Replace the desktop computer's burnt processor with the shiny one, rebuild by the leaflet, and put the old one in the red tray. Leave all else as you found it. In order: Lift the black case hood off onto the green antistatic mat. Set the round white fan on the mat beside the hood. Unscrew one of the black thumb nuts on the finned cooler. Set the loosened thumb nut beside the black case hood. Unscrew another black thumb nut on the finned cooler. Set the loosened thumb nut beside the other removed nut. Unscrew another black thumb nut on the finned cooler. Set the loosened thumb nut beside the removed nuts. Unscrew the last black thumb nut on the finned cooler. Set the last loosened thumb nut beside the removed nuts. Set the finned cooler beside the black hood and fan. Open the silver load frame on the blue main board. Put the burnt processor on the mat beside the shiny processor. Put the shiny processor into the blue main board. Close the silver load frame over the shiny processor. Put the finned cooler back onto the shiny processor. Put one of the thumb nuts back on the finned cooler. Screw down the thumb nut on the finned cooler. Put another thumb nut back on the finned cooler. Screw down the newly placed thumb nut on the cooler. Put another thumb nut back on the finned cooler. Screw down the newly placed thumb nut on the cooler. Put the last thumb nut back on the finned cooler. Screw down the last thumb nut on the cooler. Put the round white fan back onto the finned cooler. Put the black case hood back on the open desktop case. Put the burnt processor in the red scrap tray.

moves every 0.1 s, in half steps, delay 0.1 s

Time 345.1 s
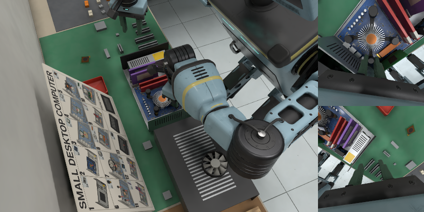C559 R471675430501600500403501526043e475627507 L509700372500600500569500573017e544635304

hold
hold
L500500500500500500500
hold
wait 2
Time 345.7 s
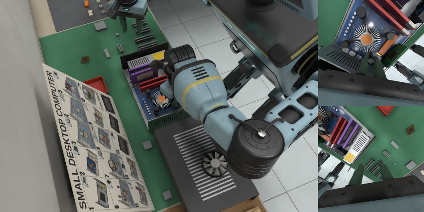C559 R471675430501600500403501526043e475627507 L509700372500600500573500569017e544635304

L500500500500482500514
L501500499500460500506
L501502499500428500500
L500502500500398500500e499488501
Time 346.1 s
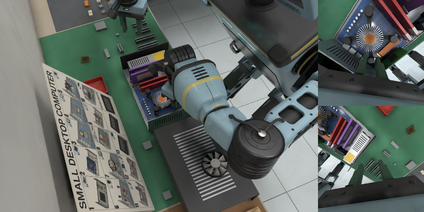C559 R471675430501600500403501526043e475627507 L509700372500600500549500587023e544635304

L501500501500382500500
L501498501500380500500
L500500500500380500500e500490503
L499500499500380500500
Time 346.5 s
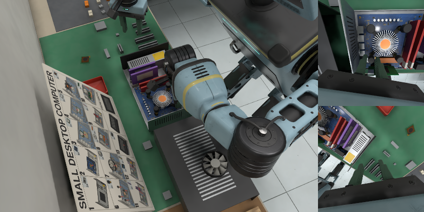C559 R471675430501600500403501526043e475627507 L509700372500600500465500594023e544632304

L500500500500380500500e500488503
L500500500500380500500
L499500501500380500500e499482507
L500502500500378500500
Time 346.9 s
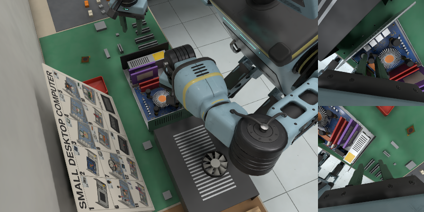C559 R471676430501600500403501526043e475627507 L509700372500600500405500531023e544630305

L500498500500378500500
L500498500500380500500e502482504
L500500500500380500500
L500500500500378500500
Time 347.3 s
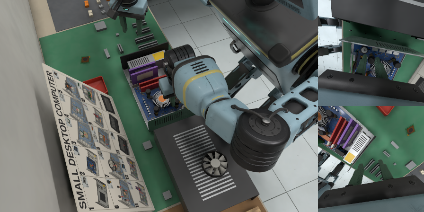C559 R471675430501600500403501526043e475627507 L509700372500600500416500445023e544626306

L501500501500380500500e502484504
L501500501500380500500
L500500500500380500500e502478507
L500500500501380499500
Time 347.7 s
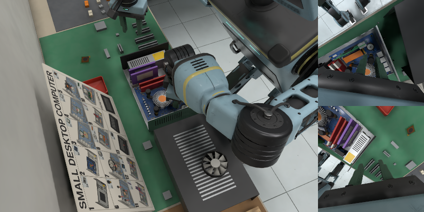C559 R471675430501600500403501526043e475627507 L510700372500600500490500400023e545623307

L500500500500380500500e503480506
L500500500500378500500
L500500500500380500500e503476508
L500500500500380500500
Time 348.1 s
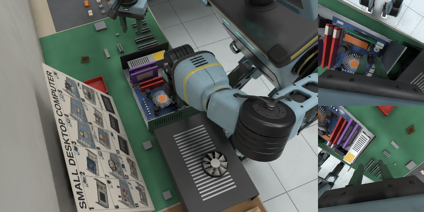C559 R471675430501600500403501526043e475627507 L510700372500600500572500430023e545619309

L500500500500380500500e502474513
L500500500500388500500
L500500500500428500500
L500500500
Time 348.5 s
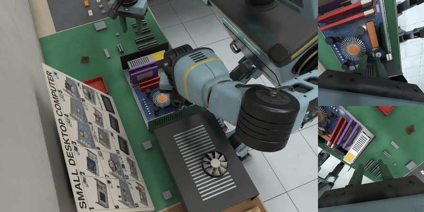C559 R471675430501600500403501526043e475627507 L509700372500600500600500497023e545614311

L500500500501496501500
hold
hold
L500500500500516500488
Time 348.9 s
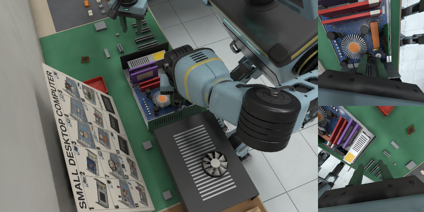C559 R471675430501600500403501526043e475627507 L509700372500600501600500499023e546614311

L500500500500538500500
L501500501499574499500e497510497
L501500501499604499500
L501500501500618500500
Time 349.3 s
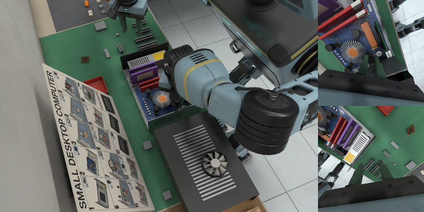C559 R471675430501600500403501526043e475627507 L509700372500600500587500451017e545617309

L501500501500620500500e498522490
L503500500500620500500
L503500500500620500500e500518492
L503500500500620500500
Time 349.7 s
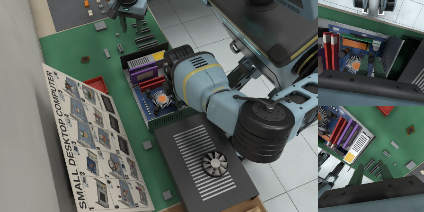C559 R471675430501600500403501526043e475627507 L509700372500600500517500401017e545622307

L503502500500620500500e498520493
L503502500500620500500
L503502500500620500500e500514494
L503502500500622500500
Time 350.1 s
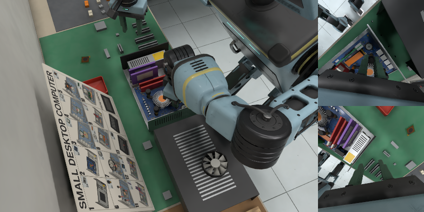C559 R471675430501600500403501526043e475627507 L509700372500600500442500418017e544625306

L501502499500620500500
L501502499500622500500e500516494
L501502499500620500500
L501502499500620500500
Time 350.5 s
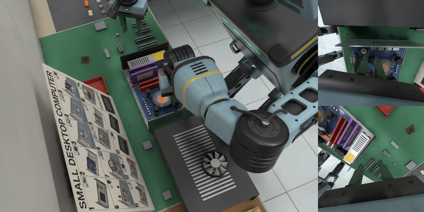C559 R471675430501600500403501526043e475627507 L509700372500600500400500505017e544629305

L503502500500620500500e499512499
L501500499500620500500
L501500499500622500500e501508496
L501500499500622500500
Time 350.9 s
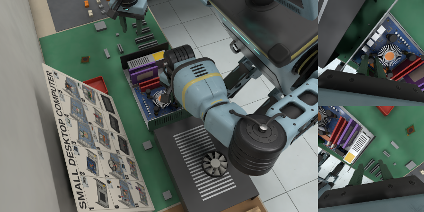C559 R471675430501600500403501526043e475627507 L509700372500600500441500581017e544632304

L500500500500620500500
L500500500500622500500e500508497
L501500499500622500500
L500500500500620500500e503504494
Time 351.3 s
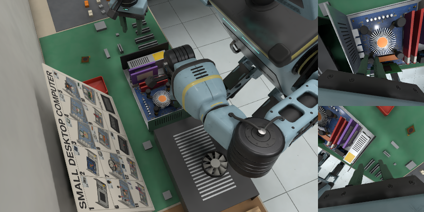C559 R471675430501600500403501526043e475627507 L509700372500600500526500597017e544634304

L500500500500612500500
L500500500500574500500
hold
L500500500500506500500
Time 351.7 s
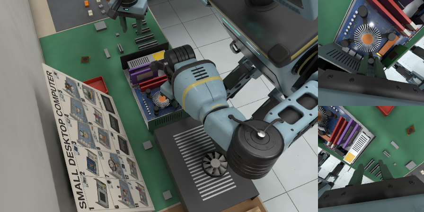C559 R471675430501600500403501526043e475627507 L509700372500600500572500570017e544635304

hold
hold
L500500500500500500515
L500500500500500500509
hold
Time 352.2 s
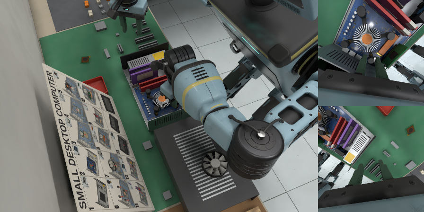C559 R471675430501600500403501526043e475627507 L509700372500600500572500569026e544635304

hold
L500490500500498500500
L500470500500494500500
L502454491500478500500
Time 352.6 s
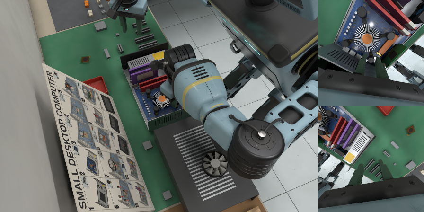C559 R471675430501600500403501526043e475627507 L509697372500600500571500571026e544634304

L510448474500452500500e526462480
L519456458500428500500e538460470
L520470451500412500500e542472465
L524482444500406500500e548480462
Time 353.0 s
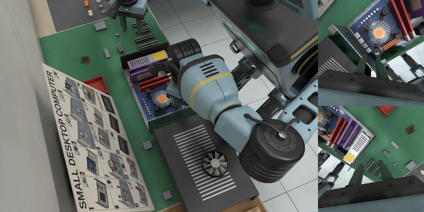C559 R471675430501600500403501526043e475627507 L512688364500600500530500596026e551627298

L528488433500402500500e559482456
L532488426500400500500
L534490426500400500500
L534490426500404500500e570492461
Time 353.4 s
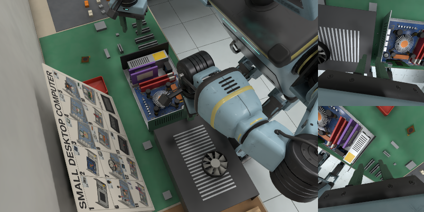C559 R471675430501600500403501526043e475627507 L519686349499600500458500591026e566624288

L530488425500404500500e575486465
L531486423500402500500e578490468
L534488426500402497500e576500469
L536488425500402497500e578502473
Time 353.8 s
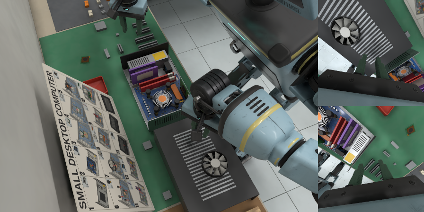C559 R471675430501600500403501526043e475627507 L525683335499600500412499548026e578622282

L533490422500404500500e578502479
L530492425500408500500e574504483
L525494436499420499500
L519496455499442499500
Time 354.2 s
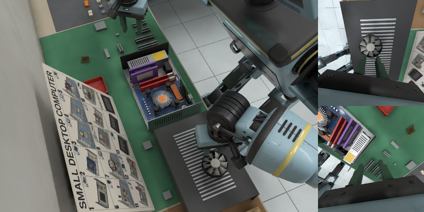C559 R471675430501600500403501526043e475627507 L533681317500600500403500474026e598624276

L509498478
L503500494500494500500
hold
hold
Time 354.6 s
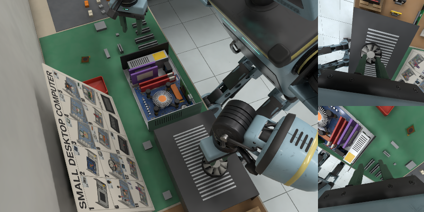C559 R471675430501600500403501526043e475627507 L534681315500600500407500463026e601625276

L499506501499500499540
L500512500500500500540
L500516500500500500540
L501516501500500500540
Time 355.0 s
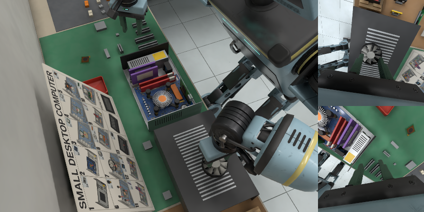C559 R471675430501600500403501526043e475627507 L534683315500600500407500463056e600625276

L501516501500502500532
L500516500
L500516500500500500500
L500520500
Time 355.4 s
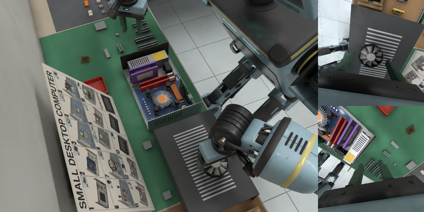C559 R471675430501600500403501526043e475627507 L534687315500600500407500463088e600627275

L500524500
L500526500
L500518503
hold
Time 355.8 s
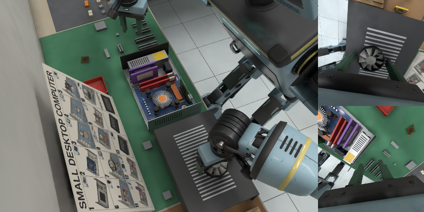C559 R471675430501600500403501526043e475627507 L534691315500600500407500463088e599629275

L500500500
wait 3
L500500500500500500479
hold
hold
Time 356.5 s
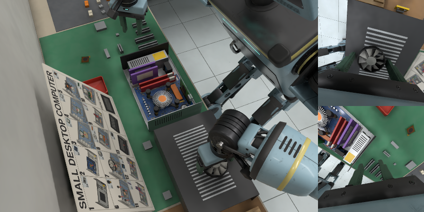C559 R471675430501600500403501526043e475627507 L534691315500600500407500463074e599629275

hold
hold
hold
L497488503e497488503
L492466509e492476506
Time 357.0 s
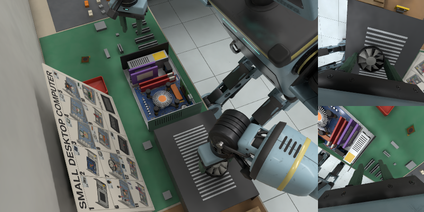C559 R471675430501600500403501526043e475627507 L534691315500600500407500463073e599629275

L480460531e469474510
L465474560e436474517
L452490580e411474527
L448496588e403476536
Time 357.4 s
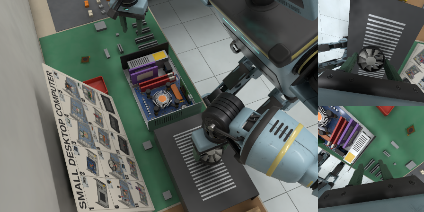C559 R471675430501600500403501526043e475627507 L527685326500600500407500463073e587622279

L449498589e406478542
L450500592e409480547
L451502590e411484554
L448502588
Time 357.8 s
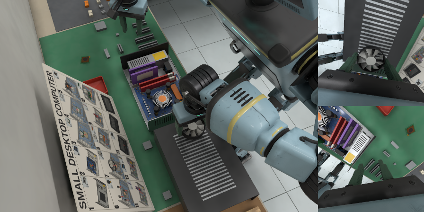C559 R471675430501600500403501526043e475627507 L516685346501600500407500463073e567618289

L445500585
L446500586
L448502588e430494572
L448506588e433496577
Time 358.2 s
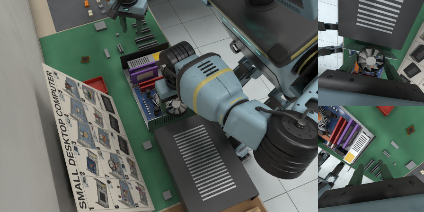C559 R471675430501600500403501526043e475627507 L505685364501600500407501463073e550617304

L454524575
L467550554
L483564531
L493556510
